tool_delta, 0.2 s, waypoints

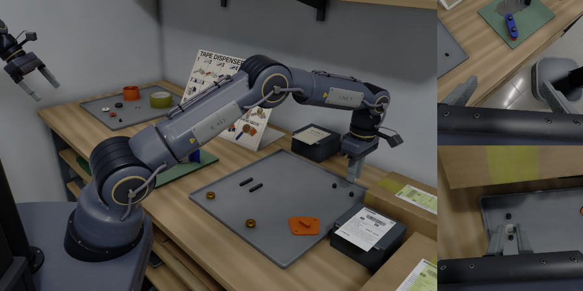R 372 535 819, 0 100 0, -76 0 -65, 19. L -547 381 1078, 57 82 -4, -7 0 -100, 110. Base. Camera 607, 0 47 88, 100 0 0

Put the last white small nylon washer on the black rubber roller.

R479512467500500500491 B500500500
